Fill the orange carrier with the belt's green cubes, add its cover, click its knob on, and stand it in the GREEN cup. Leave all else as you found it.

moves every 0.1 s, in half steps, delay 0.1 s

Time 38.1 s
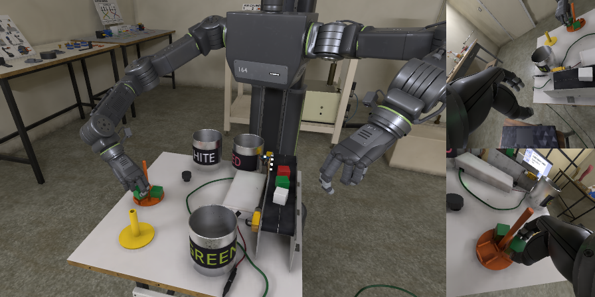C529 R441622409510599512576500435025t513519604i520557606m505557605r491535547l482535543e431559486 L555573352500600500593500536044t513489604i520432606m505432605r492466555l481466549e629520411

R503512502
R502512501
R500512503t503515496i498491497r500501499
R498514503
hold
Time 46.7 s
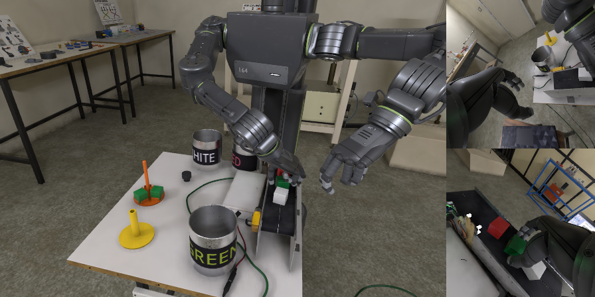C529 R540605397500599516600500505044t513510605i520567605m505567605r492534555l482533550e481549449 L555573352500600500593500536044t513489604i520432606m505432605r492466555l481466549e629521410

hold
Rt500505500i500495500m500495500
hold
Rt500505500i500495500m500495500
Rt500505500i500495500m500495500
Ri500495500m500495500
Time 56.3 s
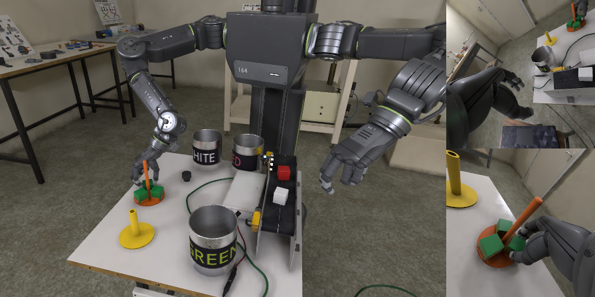C529 R443626421505599486405500469025t513519604i520557605m506557605r491536547l482535543e425543487 L555573352500600500593500536044t513489604i520432606m505432605r492466555l481466549e629521410

Rt501508498i500495499m499497499
Rt499500500i500499500m500499500
Rt500499500i500501500m500501500
Rt500499500i500502500m500502500
Rt500499500i500503500m500503500
Rt500498500i500503500m500503500
Rt500494500i500508500m500507500r500500501l500499503
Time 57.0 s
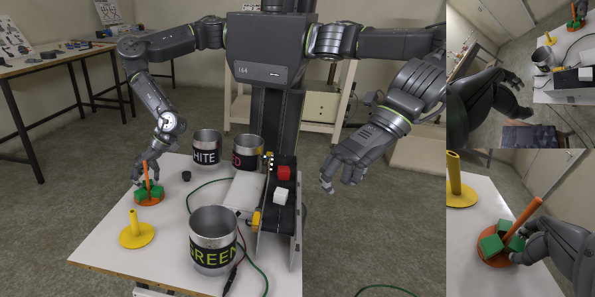C529 R443626421505599486405500469030t513517605i520559606m505560605r491536547l482535543e425543487 L555573352500600500593500536044t513489604i520432606m505432605r492466555l481466549e629521411

Rt500495500i500506500r500498505
Rl501498505
Rr500499502l500500503
Rr500500502l500500502
Rl500500501
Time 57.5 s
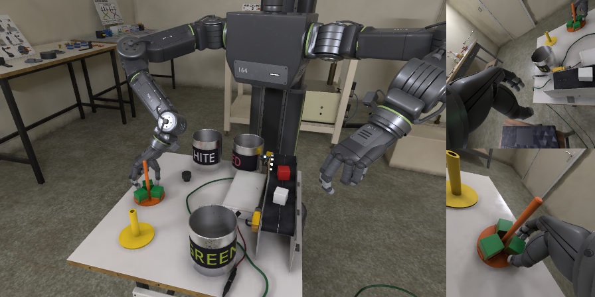C529 R443626421505599486405500469042t513512605i520566606m505567605r491534552l482534547e425543487 L555573352500600500593500536044t513489604i520432606m505432605r492466555l481466549e629521410

Rr501499502l500500501
Rr500500502l501500501
Rr500500502
hold
Rl500500501
hold
R499496502
R500484503l500499501
R499470504e494480505
R499460504e491476508
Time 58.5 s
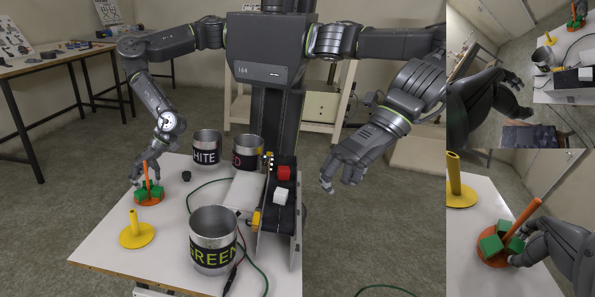C529 R443625421505599486405500469042t513512605i520566606m505567605r492534555l482533550e425543487 L555573352500600500593500536044t513489604i520432606m505432605r492466555l481466549e629521410

R500454507e491472508
R497440510e488460513
R496426515e488440513
R495416516e488426513
R496414515500498500500e492418511 Le497502498
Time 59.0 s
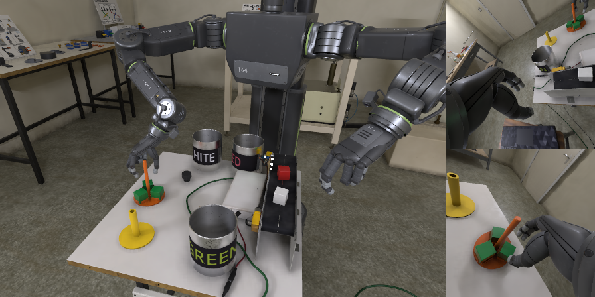C529 R442615423505599485405500469042t513512605i520566606m505567605r492533555l482533551e422535490 L555573352500600500593500536044t513489604i520432606m505432605r492466555l481466549e629520410

R497422508500490500500e495428514
R500428500502480501500
R502434494503474500500
R502440491503472500500
R502458494503480500500
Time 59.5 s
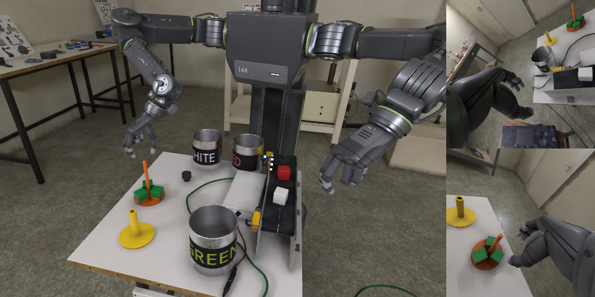C529 R442599424506599486408500461042t513512605i520566606m505567605r492533555l482533551e420521494 L555573352500600500593500536044t513489604i520432606m505432605r492466555l481466549e629521410

R500476497502488501500
hold
hold
hold
R502500484502486501500
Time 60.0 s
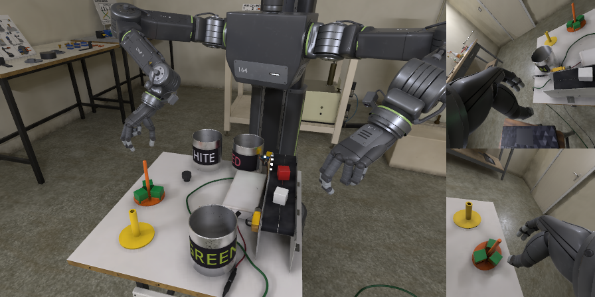C529 R442593423507599488412500453042t513512605i520566606m505567605r492533555l482533551e420518496 L555573352500600500593500536044t513489604i520432606m505432605r492466555l481466549e629521410

R504500465500472503500
R505498451502460504500e511494476
R505498446502456504500e512492474
R505498446504454505500
R505500446504454505500
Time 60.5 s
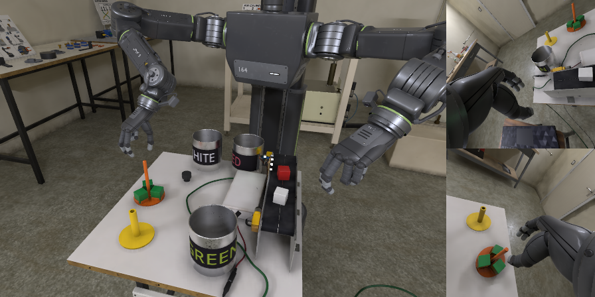C529 R443593415507599492425499434042t513512605i520566606m505567605r492533555l482533551e421517493 L555573352500600500593500536044t513489604i520432606m505432605r492466555l481466549e629520410

R505500446504454505500
R505502446502456504500
R505502444502456504500
R507502445502456504500
R505500446502456504500e515512471
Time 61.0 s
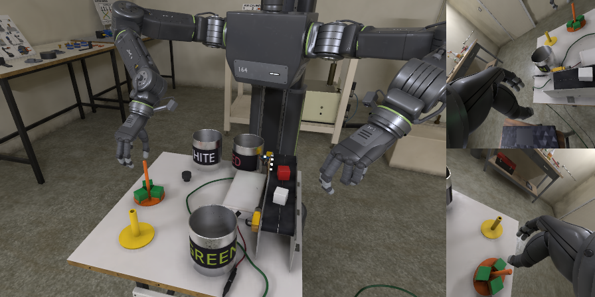C529 R444594403505600497450500414042t513512605i520566606m505567605r492533555l482533551e424517487 L555573352500600500593500536044t513489604i520432606m505432605r492466555l481466549e629520410

R505500446502454504500e517514468
R506506439502454504500
R508514430499454504500
R508522423499454504500
R508526423498454503500
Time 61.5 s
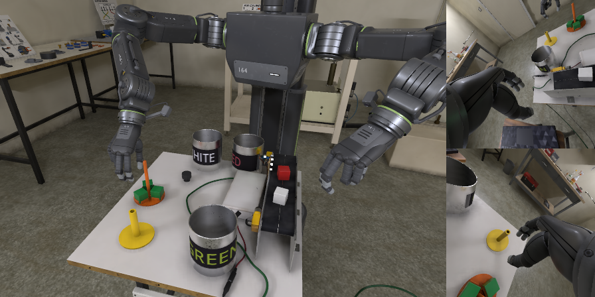C529 R446595390503600500481501402042t513512605i520566606m505567605r492533555l482533551e428519480 L555573352500600500593500536044t513489604i520432606m505432605r492466555l481466549e629521411

R505528424498456503500
R503532430498458503500
R502550451498470503500
R501564476
R501556496
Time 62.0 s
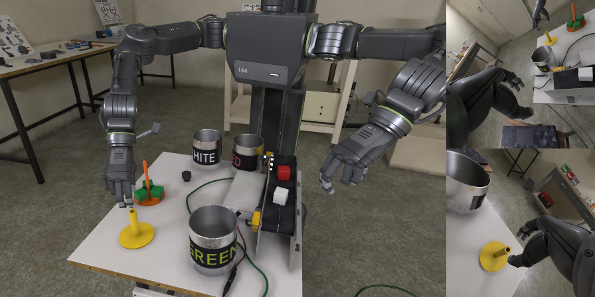C529 R447603375500600501510501400042t513512605i520566606m505567605r492533555l482533551e437532468 L555573352500600500593500536044t513489604i520432606m505432605r492466555l481466549e629521411

hold
R500510503
hold
hold
hold
R501508506
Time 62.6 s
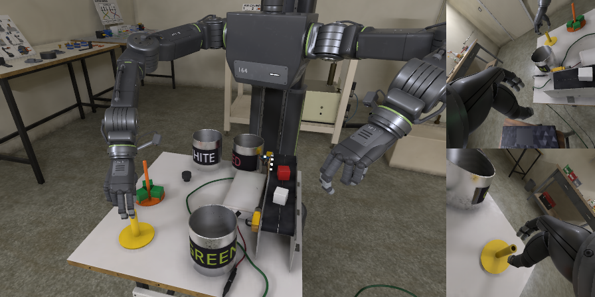C529 R447609375500600500511500401042t513512605i520566606m505567605r492533555l482533551e439537467 L555573352500600500593500536044t513489604i520432606m505432605r492466555l481466549e629521411

R502518507
R501526508
R500528507
R499526504
R499524504
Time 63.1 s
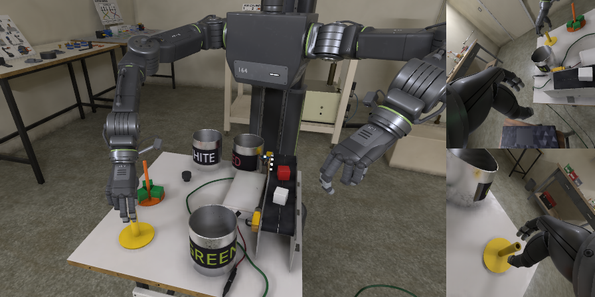C529 R447613375500600500511500401042t513512605i520566606m505567605r492533555l482533551e439540467 L555573352500600500593500536044t513489604i520432606m505432605r492466555l481466549e629521411

R500518503
hold
hold
hold
hold
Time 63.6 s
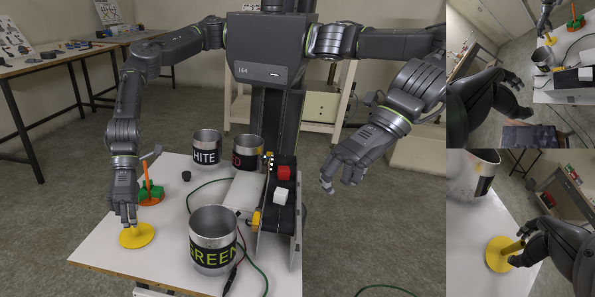C529 R447616375500600500511500401042t513512605i520566606m505567605r492533555l482533551e441542467 L555573352500600500593500536044t513489604i520432606m505432605r492466555l481466549e629521411

Rt500505500i500495500m500495500
hold
Rt500505500i500494500m500495500
Rt500505500i500493500m500495500
Rt500504500i500494500m500495500
Rt500504500i500493500m500495500
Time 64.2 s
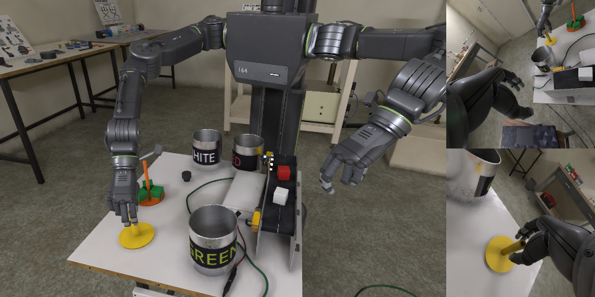C529 R447616375500600500511500401028t513518605i520558606m505559605r492533555l482533551e441542467 L555573352500600500593500536044t513489604i520432606m505432605r492466555l481466549e629521411

Rt500505500i500493500m500495500
Rt499505500i500493500m500495500
Rt499505500i500493500m500495500
Rt500505500i500493499m500495500
Rt500501500i500496499m500495500
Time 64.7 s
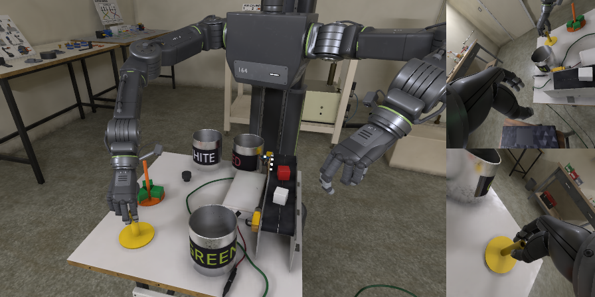C529 R447616375500600500511500401013t512524605i520548606m505552605r492533555l482533551e441542467 L555573352500600500593500536044t513489604i520432606m505432605r492466555l481466549e629521411

Ri499499499m500495500
Rt501507498i499496499m500499499l501500499
Rt501514496i498494498m500498498r500501498l501501498
Rt501515496i499493498m500497498r500500497l501500498
Rt501513497m499495498l501500498
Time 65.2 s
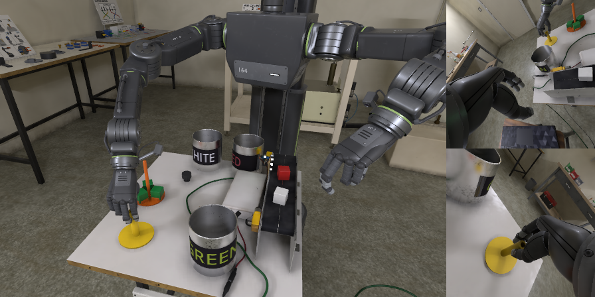C529 R447616375500600500511500401010t512525605i520547606m506550605r492534554l482533549e441542467 L555573352500600500593500536044t513489604i520432606m505432605r492466555l481466549e629521411

Rt502512497r500500498l500500498
Rm499494497r500500498l500500498
Ri498494498m500493497r500500498l500500498
Rt502512496r500500498l500500498
Rr500500498
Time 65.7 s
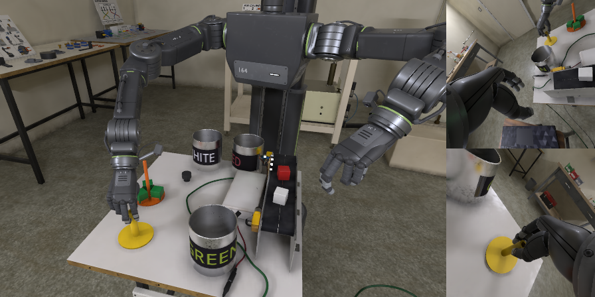C529 R447616375500600500511500401008t512527605i521545606m505550605r492533550l482533546e441542467 L555573352500600500593500536044t513489604i520432606m505432605r492466555l481466549e629521411

Rt501513496r500500498l500501498
R499496504m500493497r500501498e504496495
R499484504
R499468504l500501499
R500458503i498493497m500492496r500501499
R500452503
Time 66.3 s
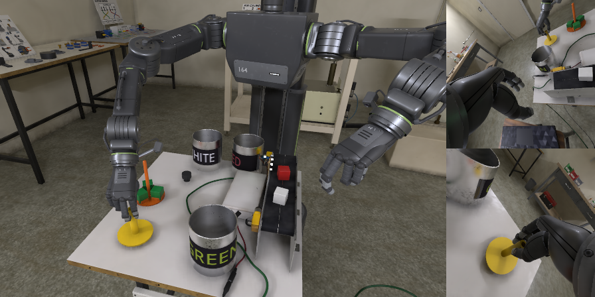C529 R447613375500600500511500401008t512527604i521545606m505550605r492534548l482534543e440540467 L555573352500600500593500536044t513489604i520432606m505432605r492466555l481466549e629521411

R502442511t502514495
R501430518t502515495r499501499
R501422526e472442524
R499420527e476442522
R499420527
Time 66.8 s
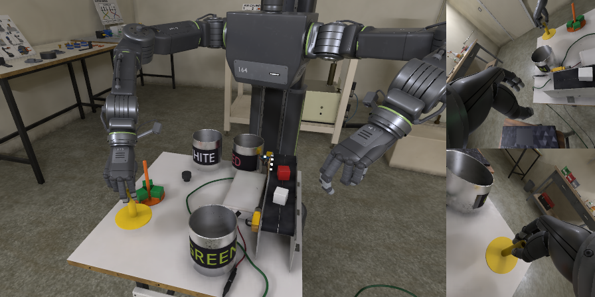C529 R447601378500600500510500401008t512527604i521544605m505550605r491536547l482535543e436531470 L555573352500600500593500536044t513489604i520432606m505432605r492466555l481466549e629521411

R499422527
R499428542
R498434556
R499438567
R500442573e470454560
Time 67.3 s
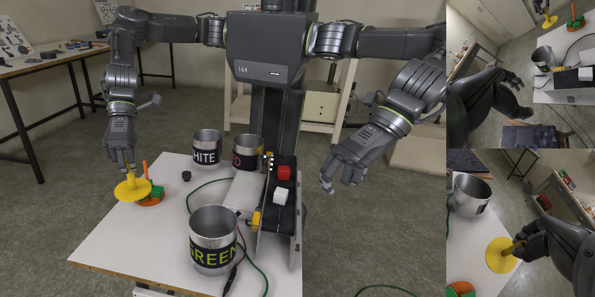C529 R446586386500600500510500401008t512527604i521544605m505550605r491536547l482535543e430520477 L555573352500600500593500536044t513489604i520432606m505432605r492466555l481466549e629520411

R501458578e470462565
R499478584e471472568
R498492589
R497498590
R497500590
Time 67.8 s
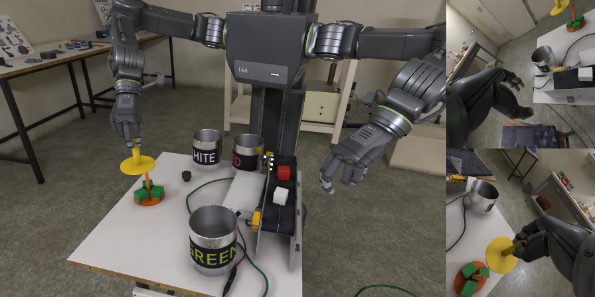C529 R446579404500600499510499401008t512527604i521544605m505550605r491536547l482535543e421512495 L555573352500600500593500536044t513489604i520432606m505432605r492466555l481466549e629521411

R498502586
R498510562
R499518534
R500518513
hold
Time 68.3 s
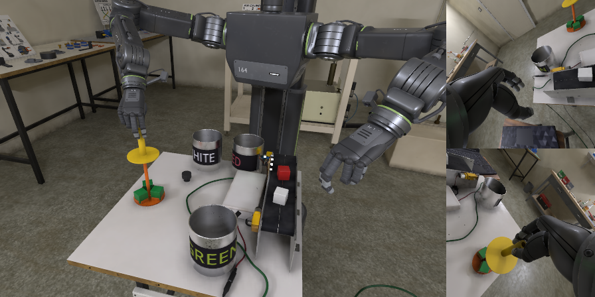C529 R446581415500600500510500401008t512527604i521544605m505550605r491536547l482535543e418513505 L554573352500600500593500536044t513489604i520432606m505432605r492466555l481466549e629521410

hold
hold
hold
R503504500
R504510498
R504510498
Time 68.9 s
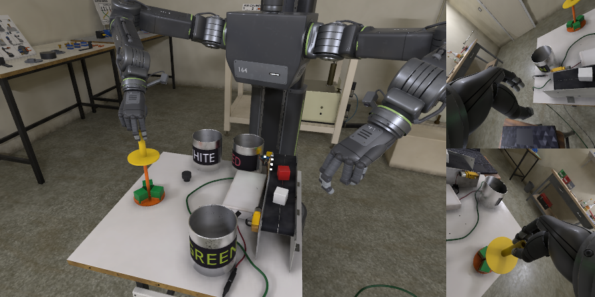C529 R446582415500600500511500401008t512527604i521544605m505550605r491536547l482535543e418513505 L555573352500600500593500536044t513489604i520432606m505432605r492466555l481466549e629521410

R503506500499500502500i498494498m499491496
hold
hold
hold
R500502500
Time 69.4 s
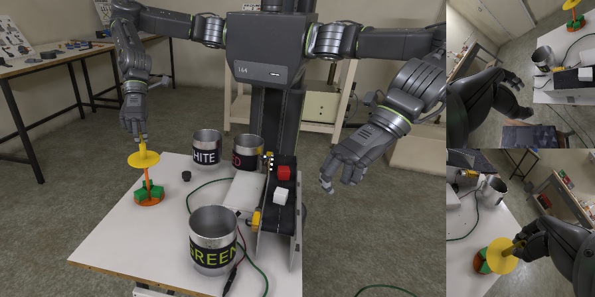C529 R446583415499600500511500401008t513527604i521545606m504550605r491536547l482535543e418514504 L555573352500600500593500536044t513489604i520432606m505432605r492466555l481466549e629521410

R500504500
R502506501e502498494
R500506503e502498494
R500506503e502498494
R499508502
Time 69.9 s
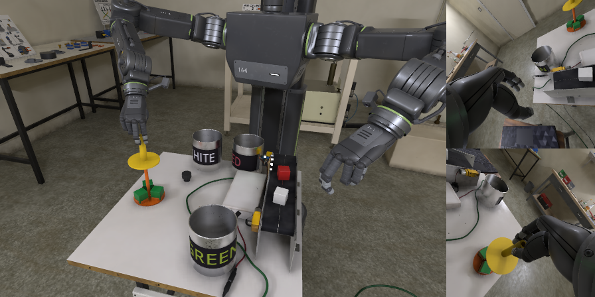C529 R446585414499600500511500401008t513527604i521545606m504550605r491536547l482535543e418514503 L555573352500600500593500536044t513489604i520432606m505432605r492466555l481466549e629521410

R500508500
R500508500
R502508501
R502506501
R500504503
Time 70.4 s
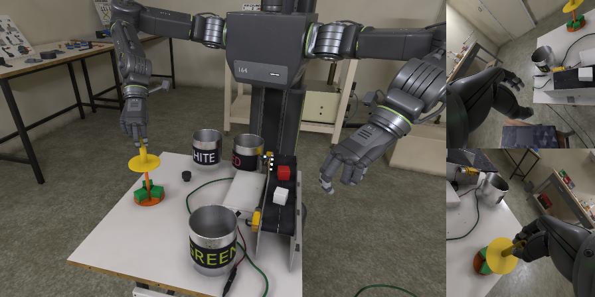C529 R446587414499600500511500401008t513527604i521545606m504550605r491536547l482535543e418515502 L555573352500600500593500536044t513489604i520432606m505432605r492466555l481466549e629521410

hold
hold
Rt500514495
hold
hold
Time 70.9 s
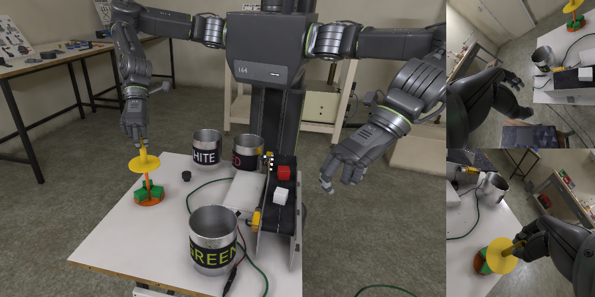C529 R446587414499600500511500401007t512527604i521545606m504550605r491536547l482535543e418515502 L555573352500600500593500536044t513489604i520432606m505432605r492466555l481466549e629521410

R500504503
R500508503
R498512503
R498514503
R499514504
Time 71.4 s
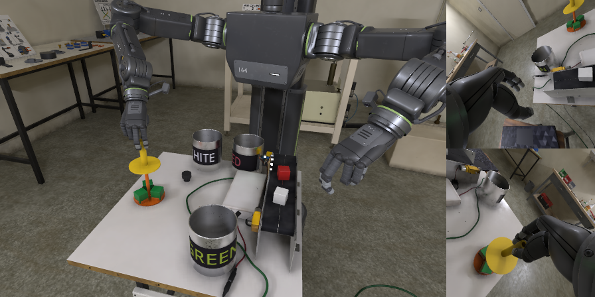C529 R446589414499600500511500401007t512527604i521544605m504550605r491536547l482535543e418516502 L555573352500600500593500536044t513489604i520432606m505432605r492466555l481466549e629521410

R500514503
R500518503
R499522502
R499526502
R499528502
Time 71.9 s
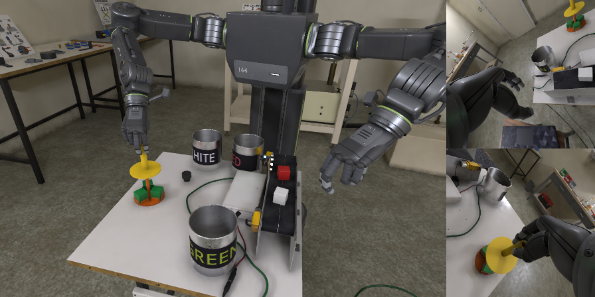C529 R446593414499600500511500401007t512527604i521544605m504550605r491536547l482535543e418518502 L555573352500600500593500536044t513489604i520432606m505432605r492466555l481466549e629521410

R500530503t501514496m500490495
R502530501
R503528502
R503528502
R500528503
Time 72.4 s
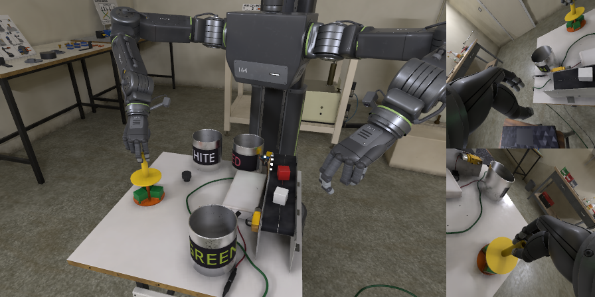C529 R446599414499600500511500401008t512527604i520544605m504550605r491536547l482535543e418521500 L554573352500600500593500536044t513489604i520432606m505432605r492466555l481466549e629521410

R500528503
R499528502
R502526501e503510490
R500522503 Le494494495
R500516503
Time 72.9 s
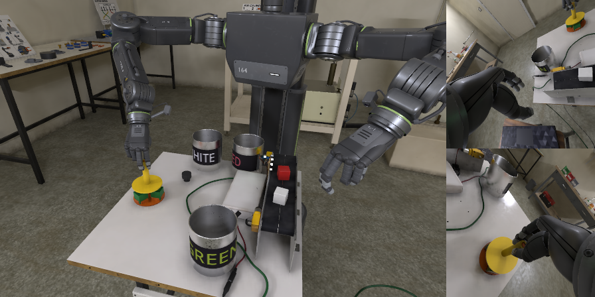C529 R446605414499600500511500401008t512527604i520544605m504550605r491536547l482535543e418525499 L554573352500600500593500536044t513489604i520432606m505432605r492466555l481466549e629521411

R500512503
R500510503
R500506503
hold
hold
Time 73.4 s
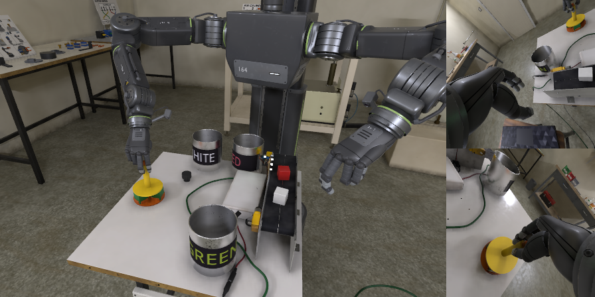C529 R446608414499600500511500401007t512527604i520544605m504550605r491536547l482535543e419526498 L554573352500600500593500536044t513489604i520432606m505432605r492466555l481466549e629520410

hold
Rt501507498i499497499m500495498
Rt500499500i500499500m500499500
Ri500501500m500501500
Rt500499500i500502500m500502500
Rt500499500i500503500m500502500
Rt500498500i500503500m500503500
Rt501493500i500514500m500508500r500500502l500500501
Rt501488500m500513500r500499503l501498504
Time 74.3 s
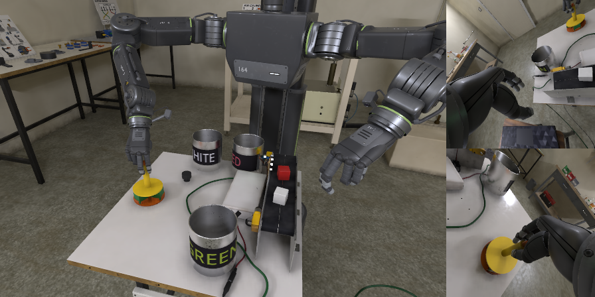C529 R446608415499600500511500401013t512524605i521547606m504553605r491536547l482535543e419526498 L555573352500600500593500536044t513489604i520432606m505432605r492466555l481466549e629520410

Rt501485500i499516500m501515500r500498506l500499503
Rt500491500i499513500m501510500r500499503l501498503
Rm501504500l501499502
Rr500500502l501499502
hold
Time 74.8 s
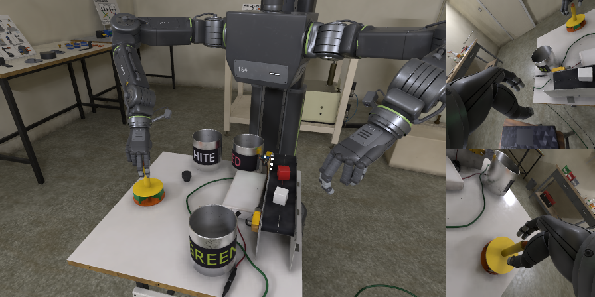C529 R446608415499600500511500401047t512509605i520568606m505569605r491534552l482533547e419526498 L555573352500600500593500536044t513489604i520432606m505432605r492466555l481466549e629520410

Rl500500501
Rr500500502l500500501
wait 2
R499474502l500501501
R499450502e496480515
R499428502e493476525
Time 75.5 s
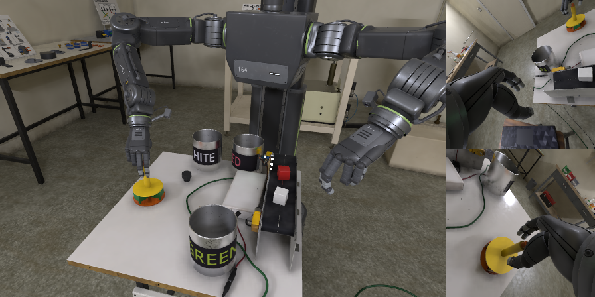C529 R446606415499600500511500401048t512509605i520570606m505569605r491534555l482533550e419526498 L554573352500600500593500536044t513489604i520432606m505432605r492466555l481466549e629520410

R500426503
R502444501
R502470501
hold
hold
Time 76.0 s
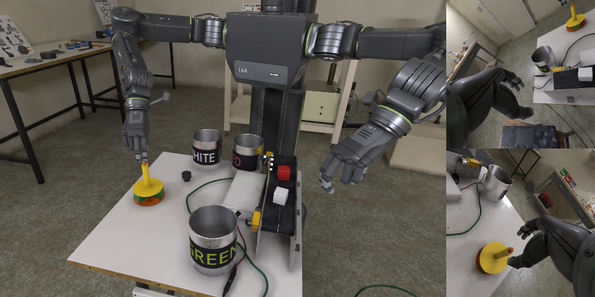C529 R446595414499600500511500401048t512509605i520570606m505569605r491534555l482533550e418521502 L555573352500600500593500536044t513489604i520432606m505432605r492466555l481466549e629520411

R500498503
hold
R507498510498492499500
R519498522498478499500
R530500533500466500500
R537500541500458500500
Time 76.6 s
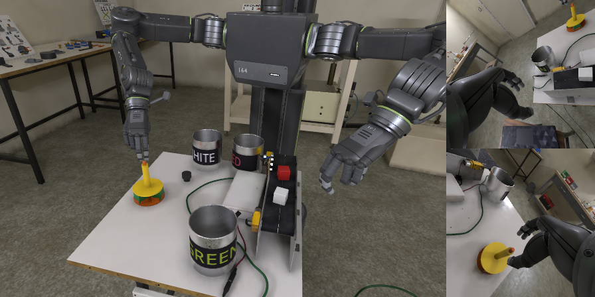C529 R447595416500600499515499401048t512509605i520570606m505569605r491534555l482533550e417521503 L555573352500600500593500536044t513489604i520432606m505432605r492466555l481466549e629520411

R539500542500456500500
R540500540501454498500
R539500537501454498500
R540500540501454498500
R541506541501456498500e498506506
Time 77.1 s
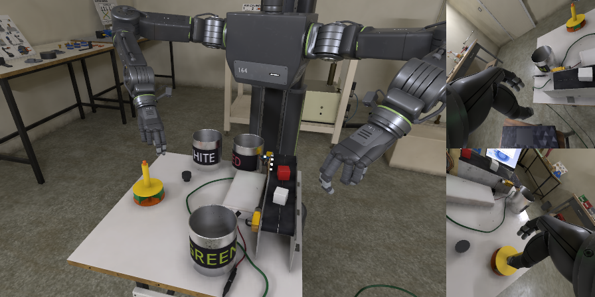C529 R455595424500600499545500411048t512509605i520570606m505569605r491534555l482533550e417521506 L555573352500600500593500536044t513489604i520432606m505432605r492466555l481466549e629520411

R545520539501458498500
R549534537502460501500
R552542537500460500500
R552542537500460500500
R551542539501460498500
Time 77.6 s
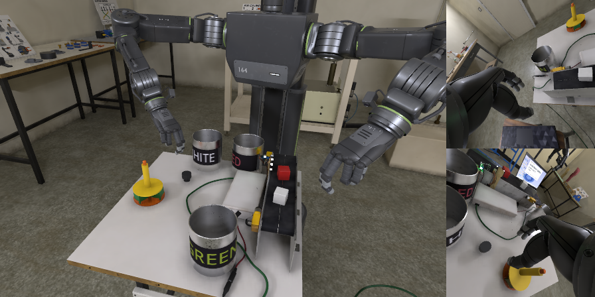C529 R464599431500600500570500429048t512509605i520570606m505569605r491534555l482533550e416524506 L555573352500600500593500536044t513489604i520432606m505432605r492466555l481466549e629520410

R543550533500468500500
R527564521500480500500
R513578510e508538473
R502584504e509544474
R498570503e509536479
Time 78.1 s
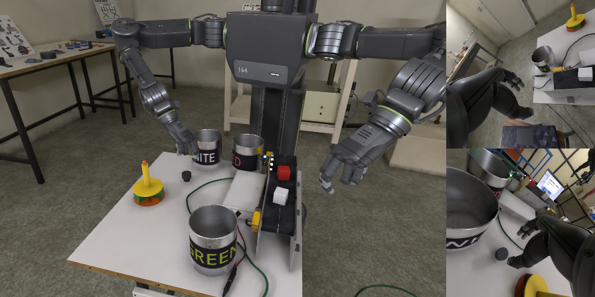C529 R472611437500600500583500444048t512509605i520570606m505569605r491534555l482533550e417531502 L555573352500600500593500536044t513489604i520432606m505432605r492466555l481466549e629520410

R498544503
hold
hold
hold
R499506502
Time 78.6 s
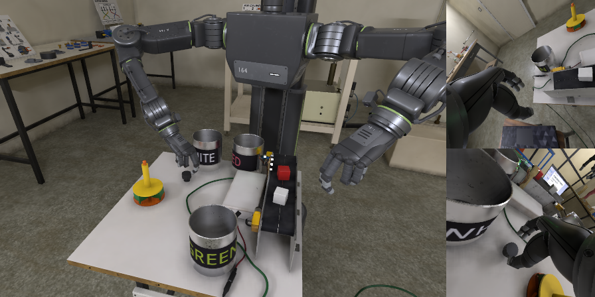C529 R472621437500600500583500444048t512509605i520570606m505569605r491534555l482533550e418536500 L555573352500600500593500536044t513489604i520432606m505432605r492466555l481466549e629520411

R497514500
R497522500
R499522502
R499522502
R500520503
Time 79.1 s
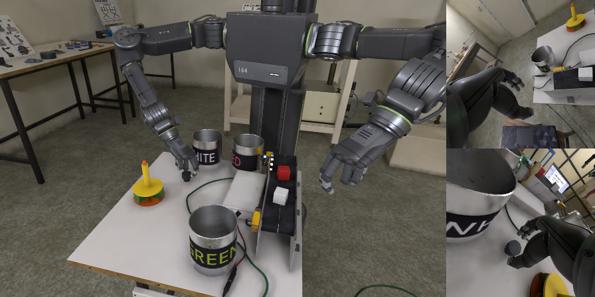C529 R471624437500600500583500444048t512509605i520570606m505569605r491534555l482533550e419538499 L555573352500600500593500536044t513489604i520432606m505432605r492466555l481466549e629520410

R500514503
R500508503
hold
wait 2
Rt500502500i500498500m500497500
Rt500504500i500496500m500495500
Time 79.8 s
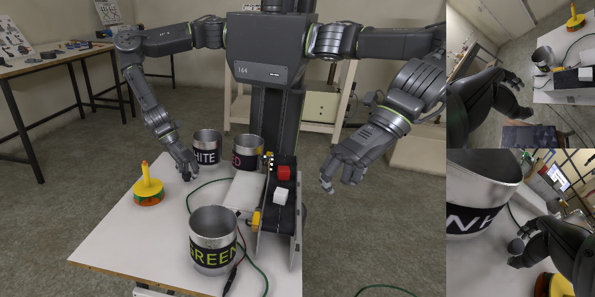C529 R471627437500600500583500444047t512509605i520570606m505569605r491534555l482533550e419540499 L555573352500600500593500536044t513489604i520432606m505432605r492466555l481466549e629520410

Rm500495500
Rt500504500i500495500m500495500
Rt500505500i500495500m500495500
Ri500494500m500495500
Rt500505500i500494500m500495500
